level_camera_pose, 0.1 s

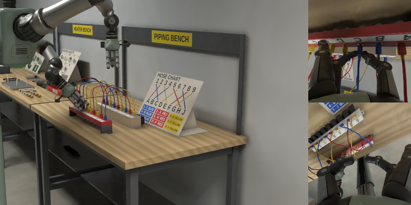R -214 285 2207, 0 100 -3, 13 -3 -99, 24, tips 0 -21 129, 23 102 129, 0 20 130, -23 103 129. L -401 516 2371, 68 72 13, -23 5 97, 6, tips 0 13 143, 23 -84 143, 0 -11 145, -23 -78 145. Base. Camera 608, 0 21 98, 100 0 0
R446571802500600497513497401024t500500500i500500500m500500500r500500500 L400629843568572513477505597006t500500500i500500500m500500500r500500500 B500500500

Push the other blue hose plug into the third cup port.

R447571802500600497513497401023i500499501 L400632843567573513477505597000t500477487i500494496m500536478r500499500
